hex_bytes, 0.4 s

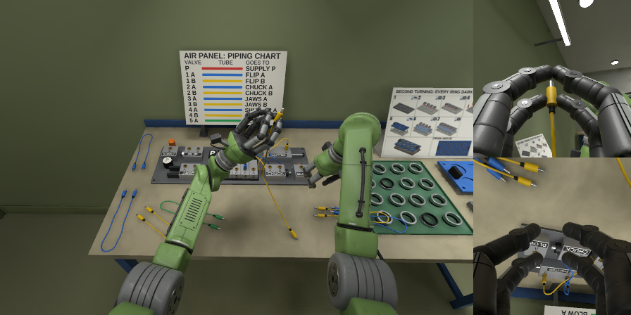R 256 571 461, -7 97 25, -97 -1 -26, 22, tips 19 -19 147, 18 19 147, -18 19 146, -18 -19 147. L 84 338 464, 68 -71 18, 31 5 -95, 0, tips 18 6 146, 18 -6 146, -18 -12 147, -18 12 147. Base. Head 0 46. Camera 747, 0 72 70, 100 0 0

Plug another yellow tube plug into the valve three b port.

800800800800800800D368008008008008008008008008008008008009057578DA8048D481BFFF800800800800800800800800800800800800800800800800800
